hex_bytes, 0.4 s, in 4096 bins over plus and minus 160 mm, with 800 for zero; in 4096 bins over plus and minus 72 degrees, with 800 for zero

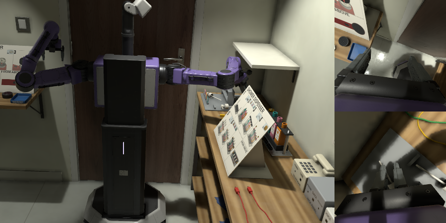R 530 744 1964, 49 86 -15, -57 18 -80, 20. L -637 576 1956, -15 90 41, 97 7 22, 94. Base. Camera 828, 2 41 91, 100 -5 0

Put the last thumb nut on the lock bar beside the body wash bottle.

78D7A086091C697715C97800800800800800800000800800800
